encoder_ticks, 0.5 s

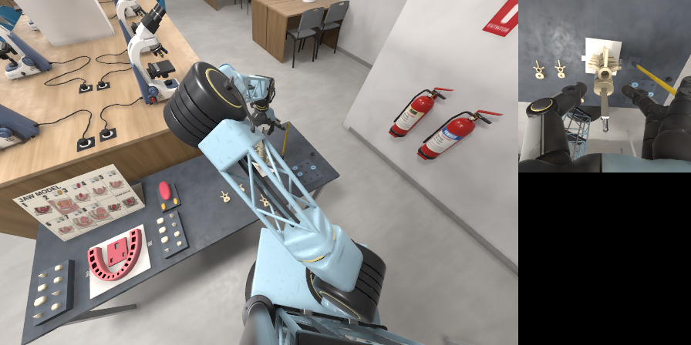R joints -66 52 -59 98 49 59 39, 687 306 318, 3 -2 -100, 65 -76 3, 60, tips 0 -43 176, 30 125 157, 0 41 178, -30 121 161. Torso joints 580. Camera 10 216 997, 54 9 -84, 16 -99 0
1302,2635,1376,3159,2610,2722,2492,60,0,-43,176,30,125,157,0,41,178,-30,121,161,580

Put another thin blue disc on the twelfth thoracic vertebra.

1295,2523,1394,3340,2592,2615,2218,61,0,-44,176,30,125,157,0,41,178,-30,125,158,579
